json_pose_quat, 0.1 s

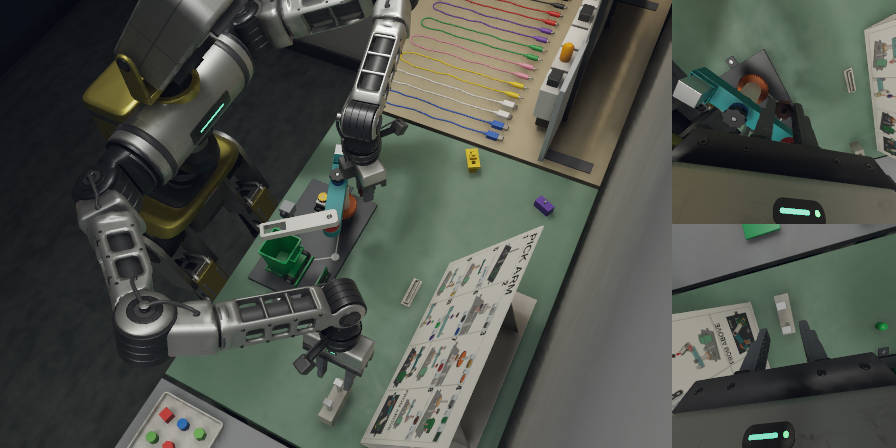R 494 -261 132, 0 -26 -97, -100 -1 0, 42. L 372 91 172, 0 0 -100, 77 -64 0, 23. Base. Camera 739 -546 1231, -31 43 -85, 88 48 -7
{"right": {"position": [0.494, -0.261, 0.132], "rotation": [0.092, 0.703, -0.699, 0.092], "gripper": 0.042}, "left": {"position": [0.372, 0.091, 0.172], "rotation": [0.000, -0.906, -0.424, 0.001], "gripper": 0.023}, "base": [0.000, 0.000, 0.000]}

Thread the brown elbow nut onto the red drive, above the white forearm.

{"right": {"position": [0.493, -0.261, 0.133]}, "left": {"position": [0.356, 0.048, 0.198], "rotation": [-0.001, -0.906, -0.423, 0.002], "gripper": 0.000}}
